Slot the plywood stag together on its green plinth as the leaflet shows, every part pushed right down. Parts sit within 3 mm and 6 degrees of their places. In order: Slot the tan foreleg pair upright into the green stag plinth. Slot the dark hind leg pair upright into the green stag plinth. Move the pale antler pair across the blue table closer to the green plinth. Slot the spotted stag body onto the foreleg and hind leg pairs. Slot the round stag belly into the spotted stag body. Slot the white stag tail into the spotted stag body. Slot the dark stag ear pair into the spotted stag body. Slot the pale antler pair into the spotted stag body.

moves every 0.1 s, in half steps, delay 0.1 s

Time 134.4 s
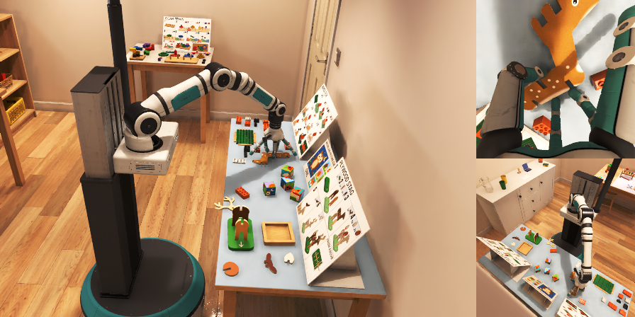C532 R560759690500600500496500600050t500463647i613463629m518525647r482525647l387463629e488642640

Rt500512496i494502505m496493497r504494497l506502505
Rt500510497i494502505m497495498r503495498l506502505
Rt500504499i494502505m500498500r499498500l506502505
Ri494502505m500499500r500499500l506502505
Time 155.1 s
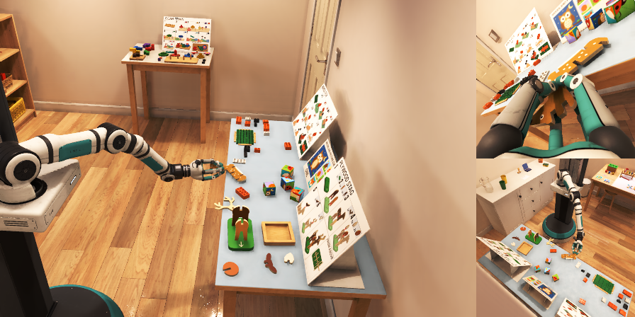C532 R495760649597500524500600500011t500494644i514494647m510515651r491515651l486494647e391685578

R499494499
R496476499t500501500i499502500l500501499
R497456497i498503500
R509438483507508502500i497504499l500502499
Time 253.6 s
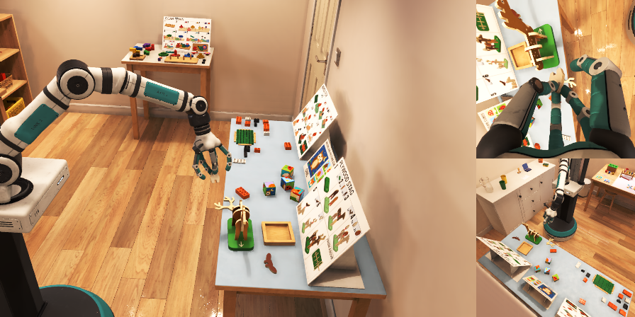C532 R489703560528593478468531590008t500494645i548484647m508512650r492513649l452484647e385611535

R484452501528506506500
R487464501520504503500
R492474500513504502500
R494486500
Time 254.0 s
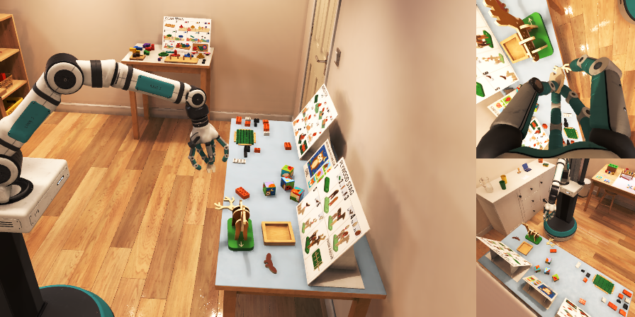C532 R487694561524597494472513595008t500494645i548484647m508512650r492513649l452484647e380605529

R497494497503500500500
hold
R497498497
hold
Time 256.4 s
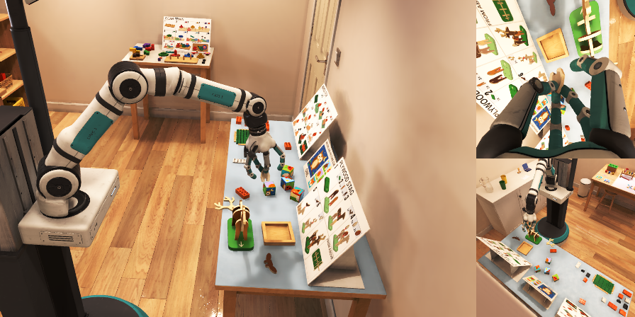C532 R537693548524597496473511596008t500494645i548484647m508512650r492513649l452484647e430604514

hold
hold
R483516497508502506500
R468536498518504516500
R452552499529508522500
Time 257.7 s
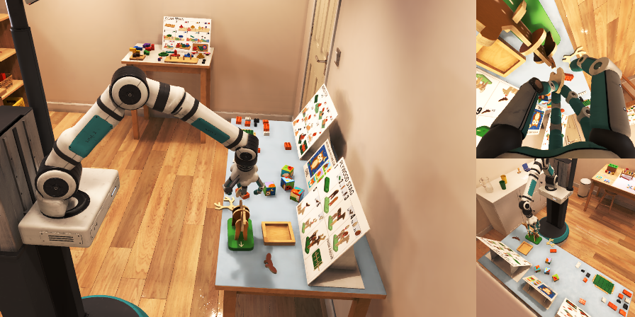C532 R517717550500592539494461592008t500494645i548484647m508512650r492513649l452484647e433604506

R496502499501500501500
hold
hold
hold
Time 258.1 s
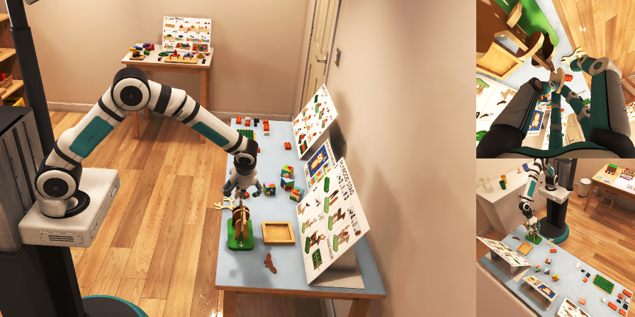C532 R517719550499592540495460591008t500494645i548484647m508512650r492513649l452485647e434605506

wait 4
R499498499499506493500
R499498499497510489500
R497496500496512487500
R497498500496512487500
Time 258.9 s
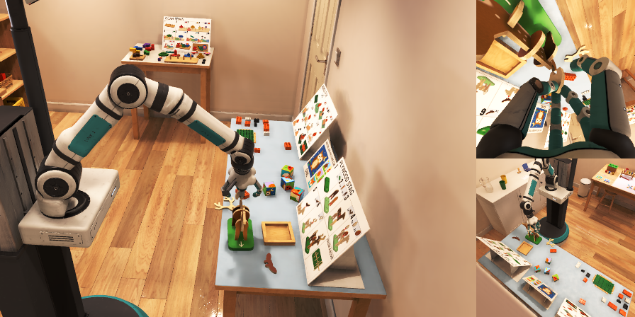C532 R517719550506592539498461592008t500494645i548484647m508512650r492513649l452484647e432603506

R496498499497512486500
R496500499497512486500
R496498499497512489500
R496498499497510489500
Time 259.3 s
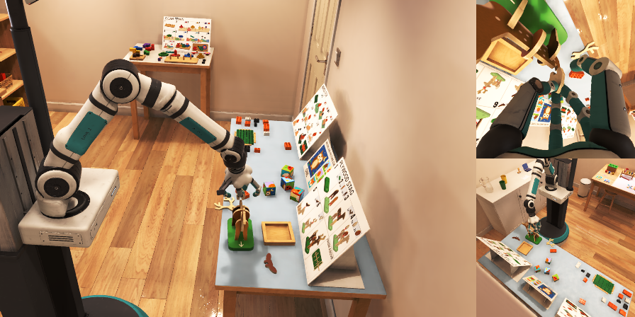C532 R517719550519592535503464593008t500494645i548484647m508512650r492513649l452484647e426599507

R497498497497506491500
hold
R499498499
hold
hold
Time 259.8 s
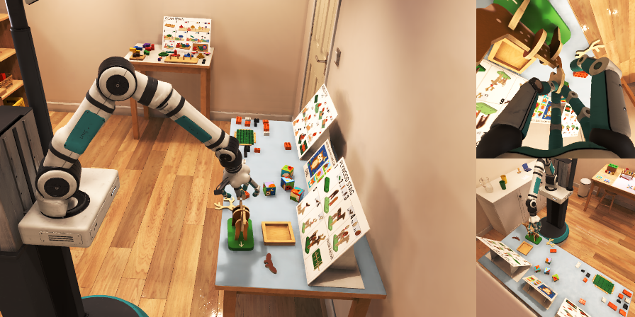C532 R517719550524591533505465593008t500494645i548484647m508512650r492513649l452485647e425598507

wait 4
R497500497501502501500
R496502499503504503500
R497506497
R497512497
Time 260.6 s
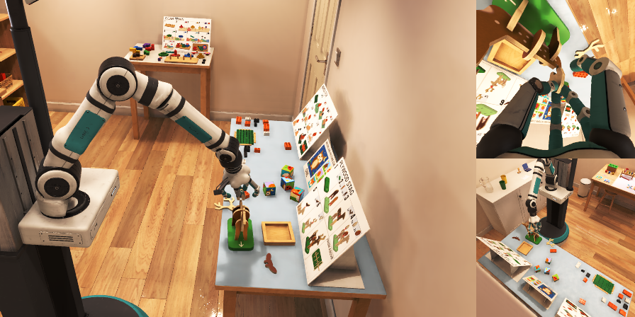C532 R517720550523591534506464593008t500494645i548484647m508512650r492513649l452485647e425599507

R499516499
R497514500
R499514499
R497514497
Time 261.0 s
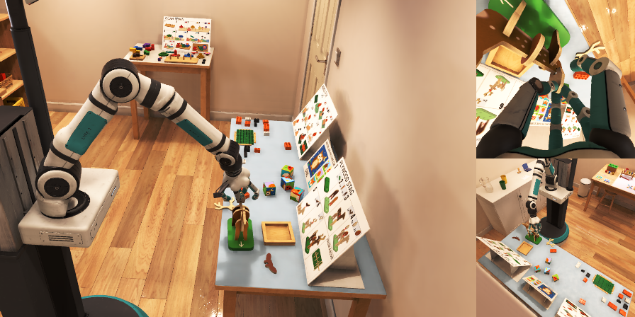C532 R517723550523591534507464593008t500494645i548484647m508512650r492513649l452485647e427600508

R497514497
R499512499
R499508499
hold
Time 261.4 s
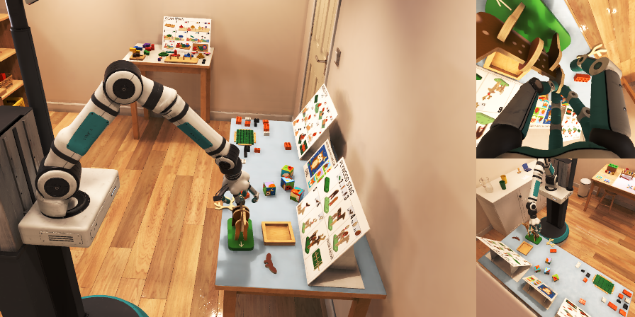C532 R517727550523591534507464593008t500494645i548484647m508512650r492513649l452485647e429601508

hold
hold
hold
Rt500487502m504506500r496506500
Rt500489501
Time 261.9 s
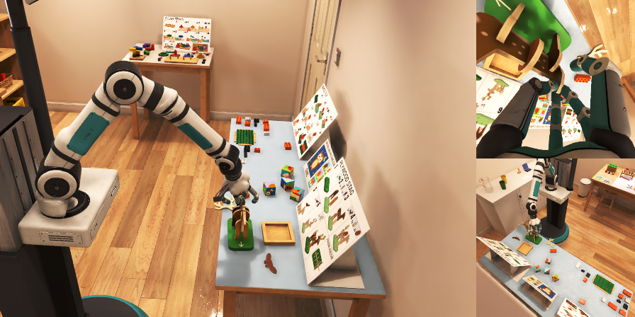C532 R517727550523591534507464593008t500494645i548484647m508512650r491513649l452485647e429601508

Rt500488501
R499498499t500494501m504505500r496505500
Rt500500502m505505500r497503499
Rt500504502m503504499
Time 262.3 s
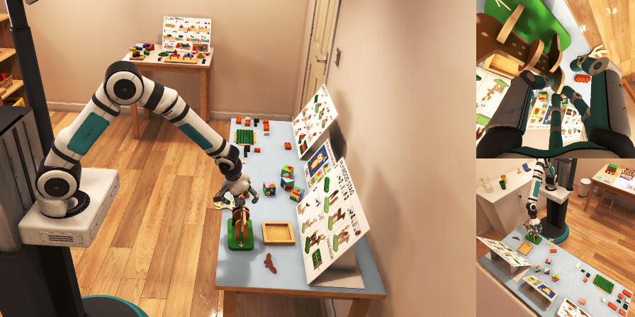C532 R517727550523591534507464593026t500482645i548484647m512518649r487520649l452485647e429601508

Rt500508501m501502499r499500499
Rt500507501m500500499
Rt500503501
Rt500497500r500501500
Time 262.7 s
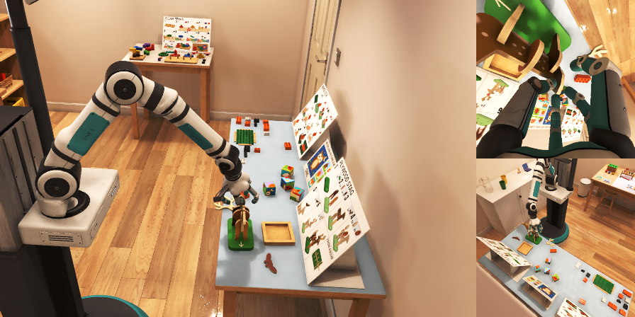C532 R517727550523591534507464593024t500490647i548484647m514520648r486520648l452485647e429602508

Rm501501499r499501499
Rt500496499
R497494497
R499474496t500497500
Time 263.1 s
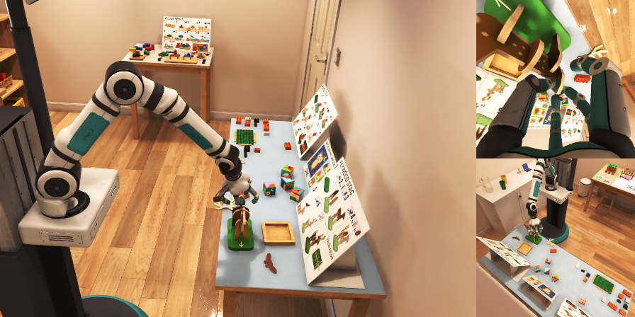C532 R517727550523591534507464593027t500486647i548484647m515521647r485521647l452485647e429601508

R502448493t500499500
R517424486499498499500
R536414479496498496500t500501500
R560422467492498494500
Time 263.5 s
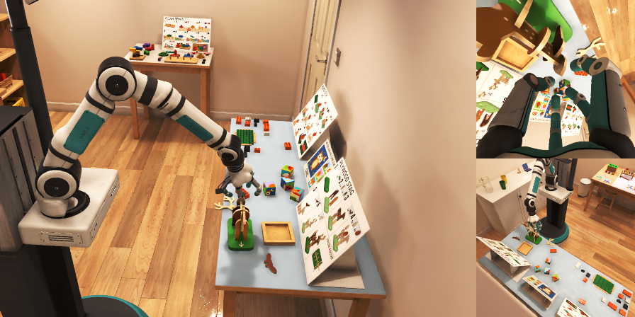C532 R520715548524591533505464593029t500485647i548484647m515521647r485521647l452485647e425598507

R577436450489498494500
R580462431487498498500
R574482418484500501500
R563504406480502505500
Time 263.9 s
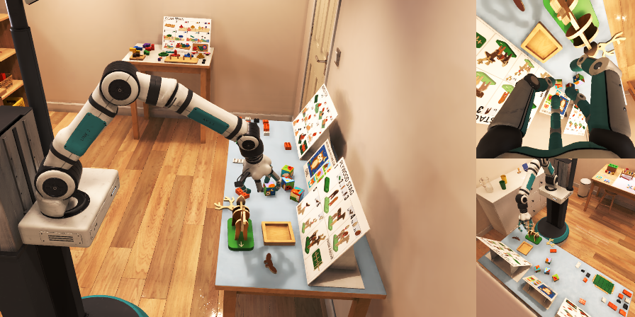C532 R536704536525593526503473596028t500486647i548484647m515521647r485521647l452485647e428600504

R551522401479502510500
R541538399479504512500
R532548400479506515500
R513564410480506517500
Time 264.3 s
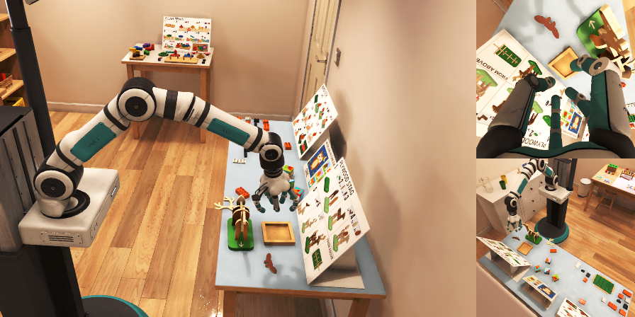C532 R547710514518598510507489599028t500486647i548484647m515521647r485521647l452485647e440610500

R496580426484504518500
R481586457491502517500
R472586483497502514500
R475576497498500510500
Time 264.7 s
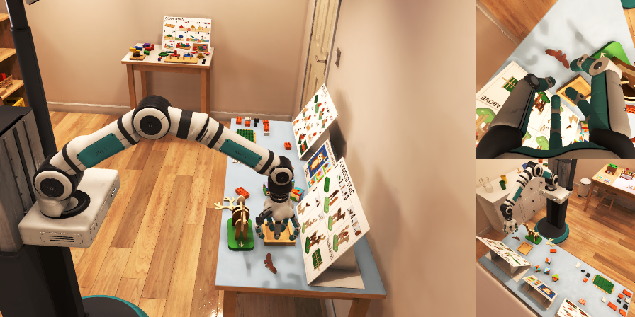C532 R545730500503600501511499599028t500486647i548484647m515521647r485521647l452485647e451623497

R483562500498500507500
R490544498
R494528497
R496512499
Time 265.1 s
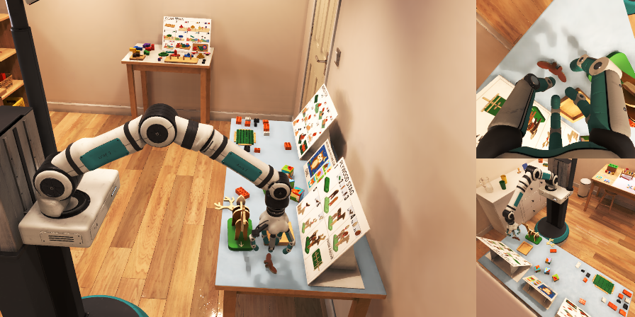C532 R543741500500600500511500599028t500486647i548484647m515521647r485521647l452485647e454627497

hold
hold
hold
Rt500491498i493502502m505506499r496506499l511503500
Ri494502502
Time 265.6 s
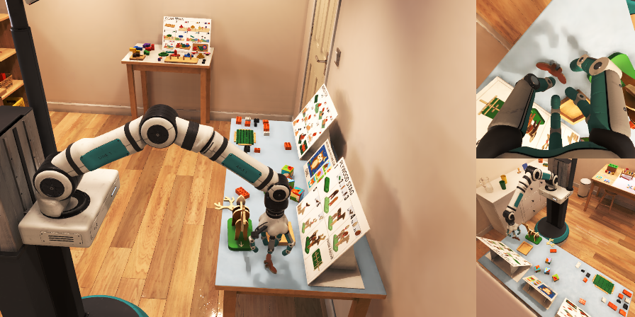C532 R543742500500600500511500599029t500485647i548484647m515522647r485521647l452485647e454628497

Rt500490499i493502502m505506500r495507500
Rt500485502i491503501m504505501r495507501
Rt500487502i490503500l502501500
Rt500491501i489504499m501502500
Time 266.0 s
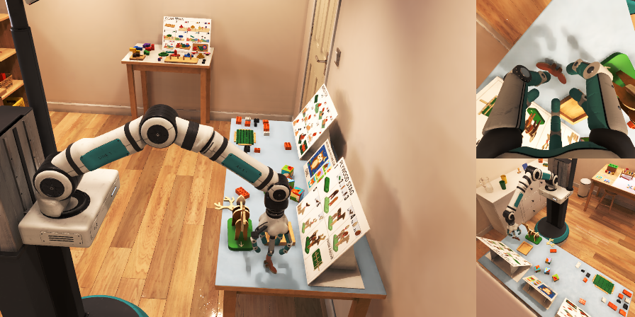C532 R543742500500600500511500599055t500467647i537488649m521529647r478530647l463488647e454628497

Ri489504498
Ri489504498
hold
hold
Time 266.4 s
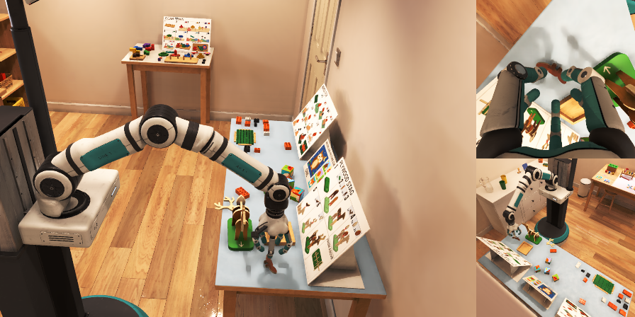C532 R543742500500600500511500599058t500464647i526492647m521530647r478531647l463488647e454628497

hold
hold
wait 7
R497518497
R497538497
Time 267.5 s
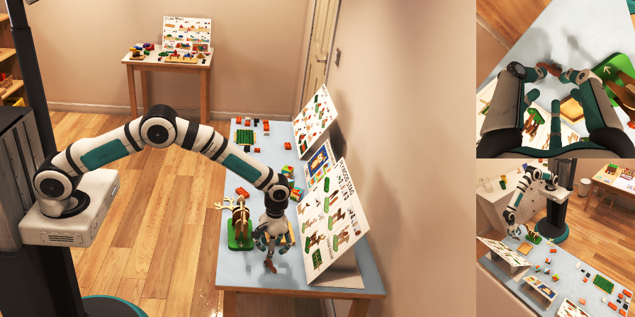C532 R543742500500600500511500599058t500464647i523493647m521530647r477531647l463488647e454628497

R499552496500502500500
R499556496
R497550497
R496536499
